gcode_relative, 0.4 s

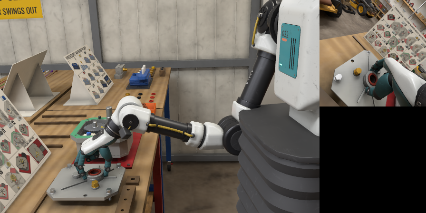R 545 -212 934, 8 -3 -100, 100 5 8, 45, tips 13 16 124, 24 75 125, 7 77 126, -10 43 56, -22 42 51. Base. Camera 421 696 1442, -8 -94 -32, -99 10 -4

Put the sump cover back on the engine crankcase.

G91 G1 X0.2 Y-0.1 Z0.7 A0.0 B-0.3 C0.0 S30.2
